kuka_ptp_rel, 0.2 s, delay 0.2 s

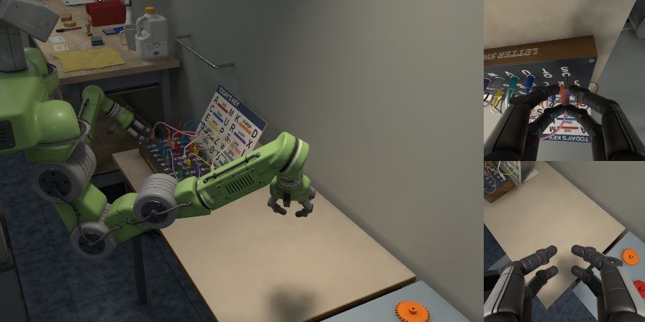R joints 30 19 90 12 91 -145 84, 585 -337 304, 34 40 -85, 76 -65 0, 21, tips 19 -18 147, 18 19 147, -18 18 147, -18 -19 147. L joints 61 12 35 64 80 -111 -116, 496 586 110, 72 -12 -68, 16 99 0, 13, tips 18 14 147, 18 -15 147, -18 -6 147, -18 11 147. Torso joints 673. Base. Camera -28 -1268 1051, 39 78 -49, 89 -45 1

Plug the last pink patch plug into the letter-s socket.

R: PTP_REL {A1 0.02, A2 -0.04, A3 0.06, A4 -0.01, A5 0.03, A6 -0.02, A7 0.01}
R: GRIP(20.7)
L: PTP_REL {A1 -0.62, A2 0.44, A3 -0.67, A4 -0.40, A5 -0.82, A6 1.22, A7 -0.62}
L: GRIP(12.8)
